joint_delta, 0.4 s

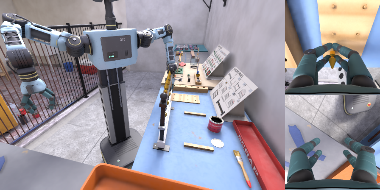R joints 43 126 -58 129 105 -67 -71, 271 -458 286, 0 0 -100, 18 98 0, 59, tips 19 -38 131, 19 37 131, -19 37 131, -19 -37 131. L joints 59 114 -125 122 -124 32 -24, 130 460 47, 0 0 -100, 68 -73 0, 0, tips 18 5 131, 19 -7 131, -19 -12 131, -19 12 131. Torso joints 755. Base. Camera 970 -341 618, -76 45 -47, 53 85 -3

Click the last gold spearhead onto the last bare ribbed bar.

R500500500500500500500501t500500500i500500500m500500500r500500500 L471563564551551532444500t500496499i500506498m500506498r500493497 B500500500
